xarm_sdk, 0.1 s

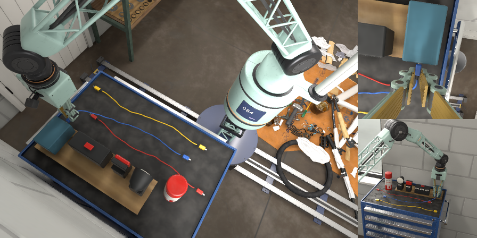R 663 -608 1031, 0 0 -100, 0 -100 0, 12. Camera 832 -154 1825, -42 -12 -90, -49 86 12
arm.set_servo_cartesian([662.9, -607.9, 1030.5, -179.8, 0.0, -0.2])
arm.set_gripper_position(57)

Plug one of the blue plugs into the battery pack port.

arm.set_servo_cartesian([668.3, -608.0, 1029.5, -179.9, -0.1, -0.3])
arm.set_gripper_position(0)
